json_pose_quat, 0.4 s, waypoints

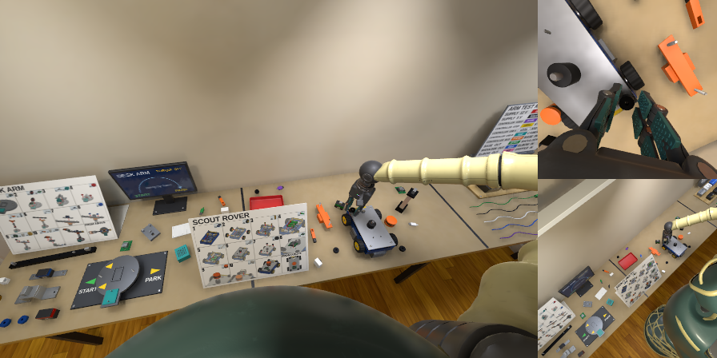R 605 -487 870, 0 0 -100, 79 62 0, 30. Base. Camera 129 -16 1666, 66 -12 -74, -18 -98 0
{"arm": {"position": [0.605, -0.487, 0.870], "rotation": [0.000, -0.438, -0.899, 0.000], "gripper": 0.030}, "base": [0.000, 0.000, 0.000]}

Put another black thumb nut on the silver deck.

{"arm": {"position": [0.634, -0.439, 0.893], "rotation": [-0.001, -0.294, -0.956, 0.002], "gripper": 0.050}, "base": [0.000, 0.000, 0.001]}
